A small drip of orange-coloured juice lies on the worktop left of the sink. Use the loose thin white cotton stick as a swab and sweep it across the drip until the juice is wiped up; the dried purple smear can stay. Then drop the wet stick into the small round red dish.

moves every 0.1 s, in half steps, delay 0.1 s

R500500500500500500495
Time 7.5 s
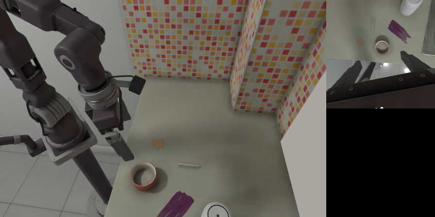C548 R467613331514599505516503401110e407530359

R507510503500502498500
R518524507499504496483
R533548512500508490500
R548568517499512486472
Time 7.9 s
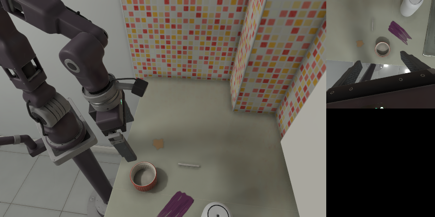C548 R468616331515599505515502401109e408530359

R560584523498514482500
R564592526498514480487
R567594527500516480500
R569596527500516480488
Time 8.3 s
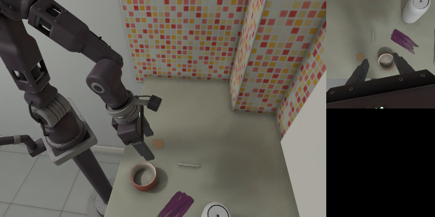C548 R481634336527596501505500400068e417531356

R569594527500516478500
R567594527500516478488
R564590526498516478500e620552516
R564588522498516480496
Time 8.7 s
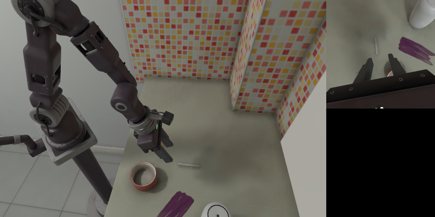C548 R493651340538593498495500400044e437536355

R552572516497514484500
R537552513500508488500e563546479
R522530508498504492500e534528479
hold
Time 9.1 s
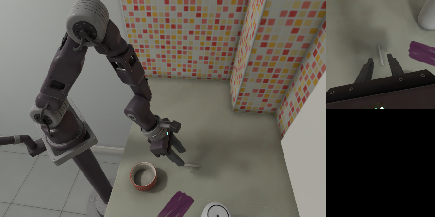C548 R504666344548587493486500401040e456547354

hold
hold
R500504502502500500493
R500514502
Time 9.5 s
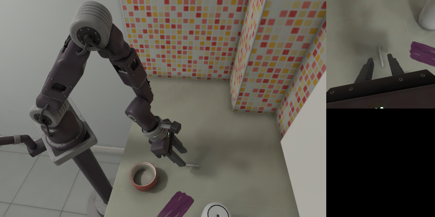C548 R505667344549587492485500401040e458549353

R500528500500500500483e523522475
R500540500e532534465
R502544502500500500481e535540462
R502536502
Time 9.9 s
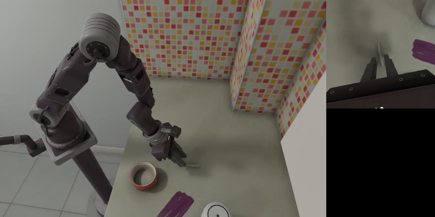C548 R505673344549587493485500401021e462553348

R500524500
R498516500
R500512500
R500508500
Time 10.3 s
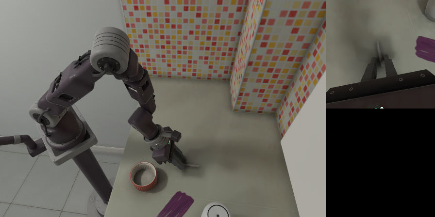C548 R505678345549587493485500401021e466558344

hold
hold
R500500500
R500496500500500500497
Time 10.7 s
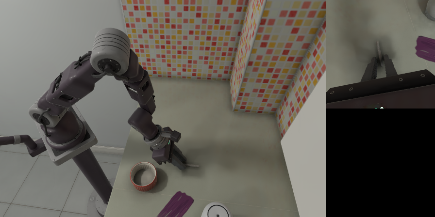C548 R505678345549587493485500401021e467559344

R502494500
hold
R500498500500500500497
hold
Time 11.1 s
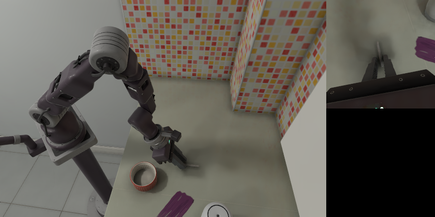C548 R505677344549587493485500401016e466558344

R500500500500500500497
hold
R500500500500500500497
hold
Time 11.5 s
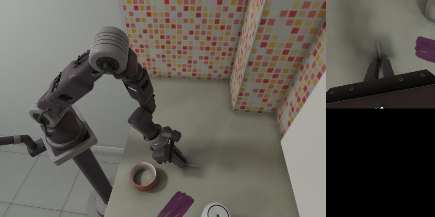C548 R505677344549587493485500401013e466558344

R500500500500500500497
hold
hold
hold
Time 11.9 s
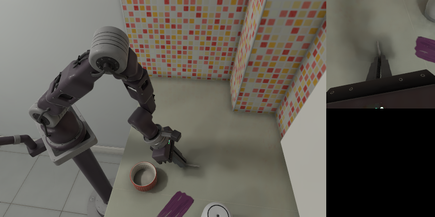C548 R505677344549587493485500401006e466558344

R498496502500504500500
R496490503500512502508
R493484504500522502500
R490478502500530502500
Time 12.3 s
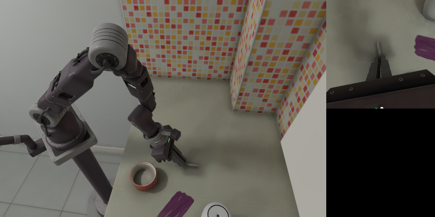C548 R504676345548587490480500402006e466557346

R487478505500534500500
R486482509500536502500
R482488512500536502500
R480490514500536502500e493492534
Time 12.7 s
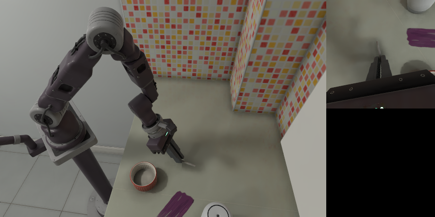C548 R502672346544587480458500409006e463553355

R475494517500536502500e497496515
R475498519500536502500e501500506
R473500518502536502500e504504501
R471502518502538502500e508506498
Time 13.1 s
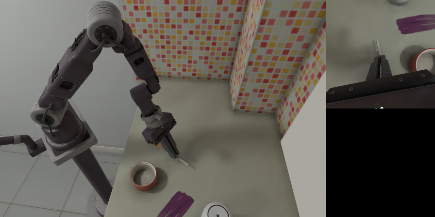C548 R497670350537588470436500423006e462552361

R469502520502536502500e507508505
R468502523500536502500e509508513
R465502528500536502500e509510514
R458504535500536502500e514514509
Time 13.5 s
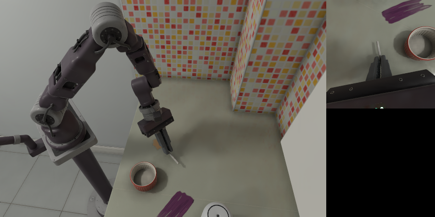C548 R492671353529588463421501439006e463553362

R444504548502534502500e517518511
R432506559502528502500e518520519
R431510561500520502500e522528526
R440516555500510502500e530536527
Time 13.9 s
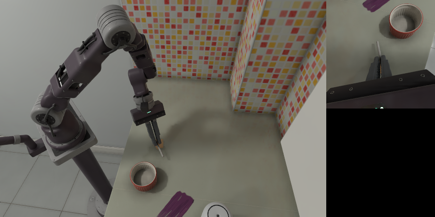C548 R479671364519589458408501460006e466556365

R462526536500504502500e531540520
R486532519e516526529
R499528506e504512532
R502518502e495502527
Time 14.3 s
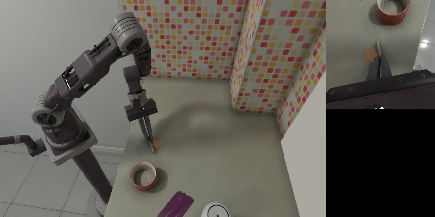C548 R473676371517589457407500463006e471563371

R502510500e497500515
hold
hold
hold
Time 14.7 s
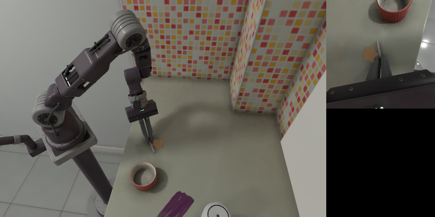C548 R473678371517589457407500463006e470563375

R507502503500500500504
R509504504e508508490
R511504504e511510485
R511504504e511510483
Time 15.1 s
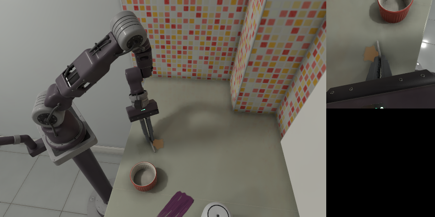C548 R474678371516588456407499464006e471564374

R513504503e511510485
R513504505e511510483
R513504505e509510486
R513502503e509510486
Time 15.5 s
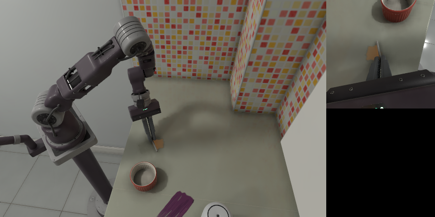C548 R476678372516588456407499464005e473566371

R513502503502500498504e509510486
R513502503e509512486
R513502503e509512486
R511502504e509512486
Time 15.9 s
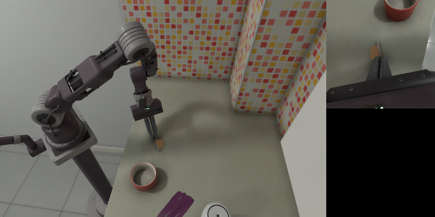C548 R478678372517588456407500464005e475568369

R511502504e506508491
R511502506e503504495
R513502505e502502500
R511502504
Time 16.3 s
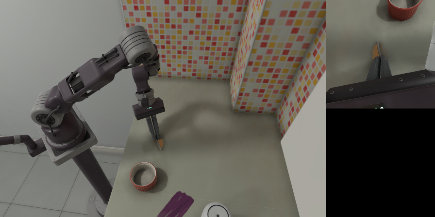C548 R480678373517589457407500464005e476569367

R511502504
R513502503
R513502503
R511502504
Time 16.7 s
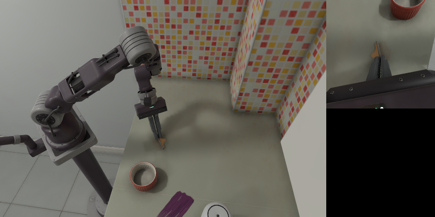C548 R482678374517589457407500464005e476570367

R511502504
R513502503
R513502503
R511502502
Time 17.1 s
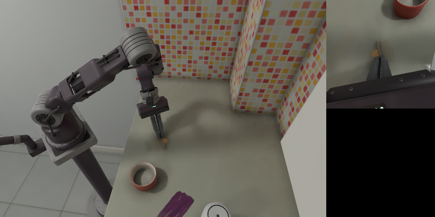C548 R484678375517589457407500464005e476570367

R509502502
R509502502
R509502504
R509502504
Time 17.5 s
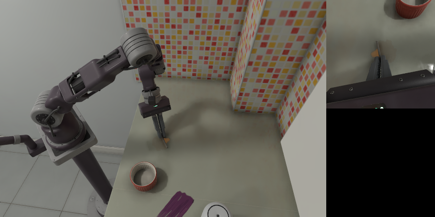C548 R485678375517589457407500464005e477571367

R509502504
R511502502
R511502502
R509502502
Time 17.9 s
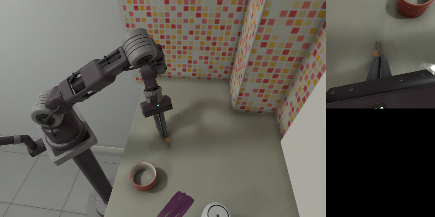C548 R487678376517589457407500464005e477571367

R509502504
R509502504
R511502504
R509502502
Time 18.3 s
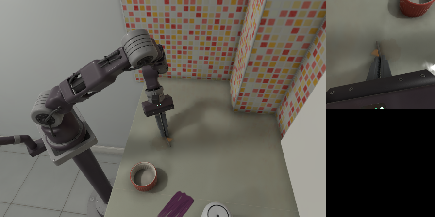C548 R488678377517589457407500464005e477571367

R509502502
R509502502
R511502504
R511502502
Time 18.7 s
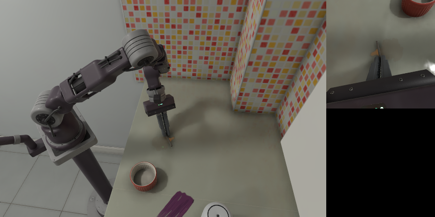C548 R490678377517589457407500464005e477572367

R509502502
R509502502
R509502504
R509502502
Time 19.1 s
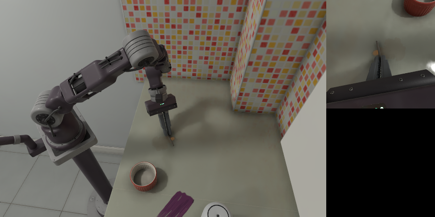C548 R491678378517589457407500464005e478572367

hold
hold
R502502500
hold
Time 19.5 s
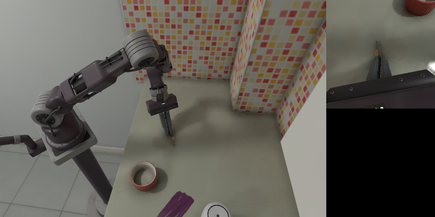C548 R492678378517589457407500464005e478572367

hold
R504502501
R507502503
R509502502
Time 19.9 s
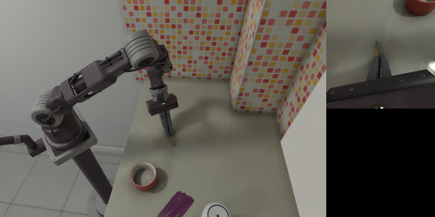C548 R492678378517589457407500464005e478573367

R509502502
R509502502
R509502504
R509502504
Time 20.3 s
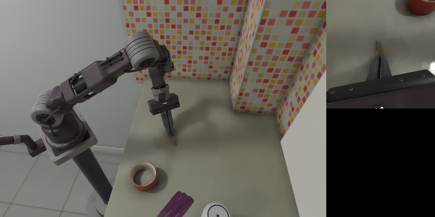C548 R494678379517589457407500464005e478573367

R509502504
R509502502
R509502502
R509502502
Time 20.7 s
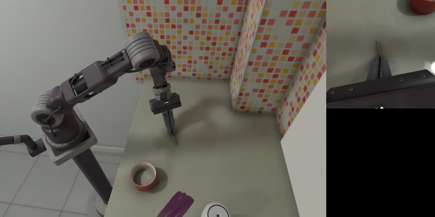C548 R495678379517589457407500464005e478574367

R509502502
R509502502
R509502502
R509502502
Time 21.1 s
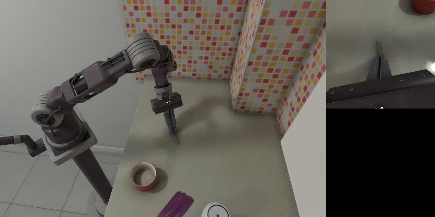C548 R496678380517589457407500464005e479574368

R509502504
R509502504
R509502502
R509502502
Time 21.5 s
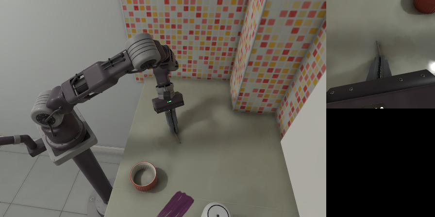C548 R498678381517589457407500464005e479575368

R509502502
hold
hold
hold
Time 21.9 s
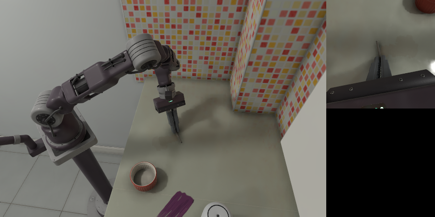C548 R499678381517589457407500464005e479575368

R497488495500502500500
R493472485500504500500
R481452469500510500500
R472440455498514500500
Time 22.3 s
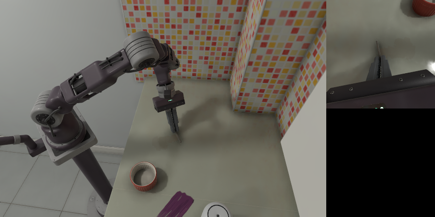C548 R498674379516589457406500465005e478573367

R460444435498522500500e467448448
R449458419496528501500e468456443
R442470408496530501500
R440478406496530503500
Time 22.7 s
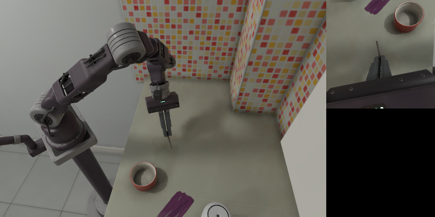C548 R490664366510588454402501480005e471562357

R440482404496532503500
R440484406496532501500
R443486412494532501500
R449490419496528501500e468482453
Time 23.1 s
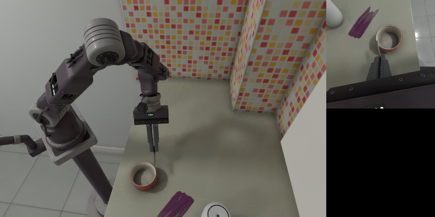C548 R478661347500588452400501501005e463555346

R461498439496520503500
R476506460498512500500
R488506482498508500500
hold
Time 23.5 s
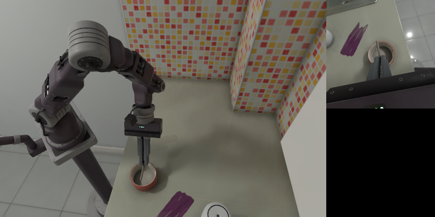C548 R471661336494587451401500513005e459552339

hold
R498510500
R498520498
R498526498
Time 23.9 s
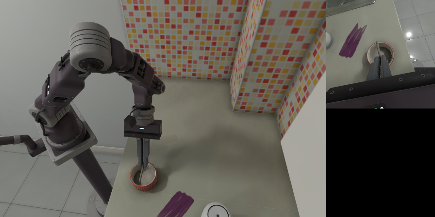C548 R471662336493587451401500515005e459553339

R498524500
R500520502
R500518502500500500514
R500510500500500500511
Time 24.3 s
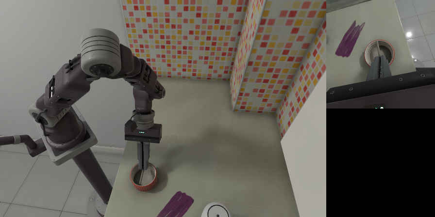C548 R471667336493587451401500514005e463556339

R500504500
hold
hold
hold
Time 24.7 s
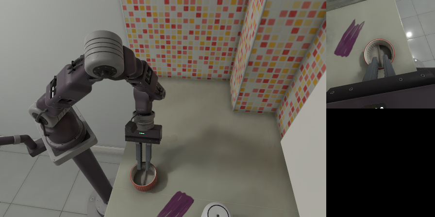C548 R471668336493587450401500514016e464557340

R500498500
R500488502
R501474506500500500507
R503458514498500500500
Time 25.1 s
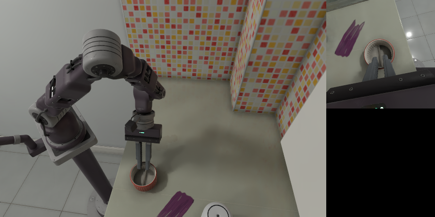C548 R471666336493587451401500514016e463557340

R502446522496500501540
R505438536492500502540
R507434545486500503540e488480541
R506436552484500503540e497488546
